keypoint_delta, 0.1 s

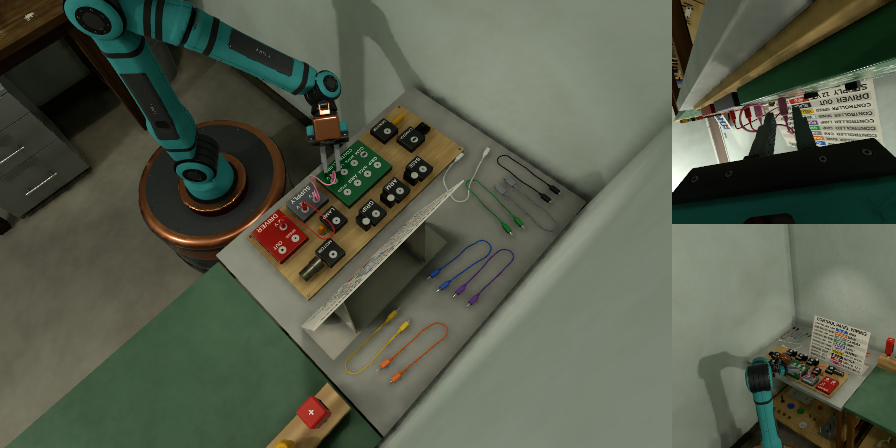R -79 966 627, 10 36 -93, 99 0 11, 24. Camera 1019, -6 90 43, 100 7 0

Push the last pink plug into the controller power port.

R499486510
